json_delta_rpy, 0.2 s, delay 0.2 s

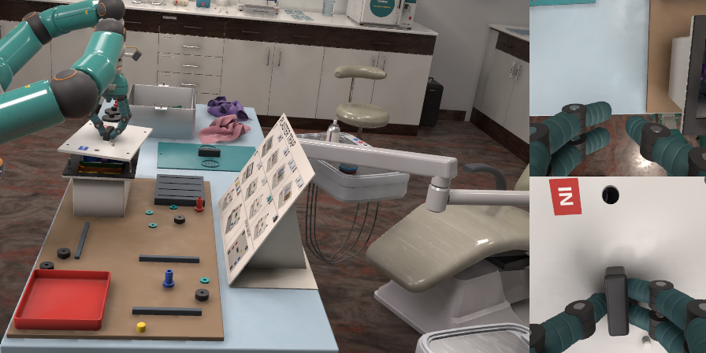R 416 108 205, 0 -1 -100, 98 -18 0, 10, tips 0 -14 144, 12 13 146, -12 13 146. L 392 353 227, 0 0 -100, -7 -100 0, 11, tips 0 15 146, 12 -13 146, -12 -13 147. Base. Camera 571 -1431 720, 14 92 -37, 99 -11 10

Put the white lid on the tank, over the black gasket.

{"right": {"position": {"x": -2.2, "y": 4.1, "z": -4.3}, "rotation": {"roll": 0.2, "pitch": 0.5, "yaw": 1.5}, "grip": 0.00}}
